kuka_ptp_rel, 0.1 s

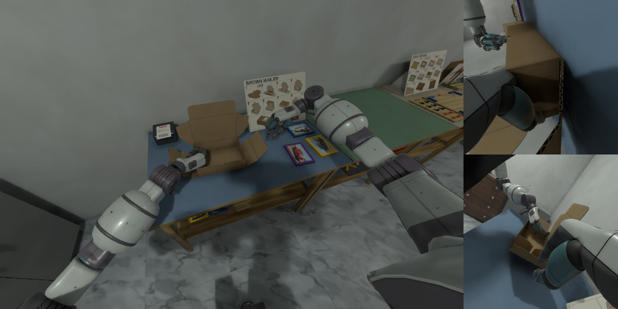R joints 66 47 -33 68 115 -90 -84, 730 -353 123, -2 38 -93, -2 93 38, 5, tips 21 40 153, 23 77 155, 8 54 93. L joints 43 33 -42 107 22 -27 -59, 758 45 51, 93 3 -37, -4 100 -1, 0, tips 16 -48 152, 25 -65 154, 6 -66 153. Torso joints 485. Base. Head -13 48. Camera 188 -18 647, 65 -15 -75, -23 -97 0

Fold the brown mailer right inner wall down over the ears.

R: PTP_REL {A1 -0.61, A2 -0.59, A3 0.39, A4 -1.04, A5 0.51, A6 -0.01, A7 -1.13}
R: GRIP(4.7)
L: GRIP(0.3)
